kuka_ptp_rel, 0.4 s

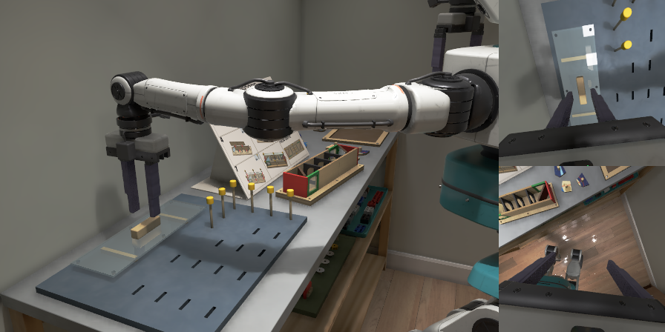R joints 112 40 -69 110 -59 115 -99, 336 -163 295, 0 0 -100, 0 -100 0, 128. L joints 93 73 -87 44 -93 94 -84, 409 697 83, 0 0 -100, -82 -58 0, 44. Torso joints 250. Base. Camera -464 907 483, 83 -45 -34, -48 -88 -2

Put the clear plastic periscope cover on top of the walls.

L: PTP_REL {A1 -4.59, A2 0.33, A3 -0.25, A4 0.31, A5 2.45, A6 -4.18, A7 0.07}
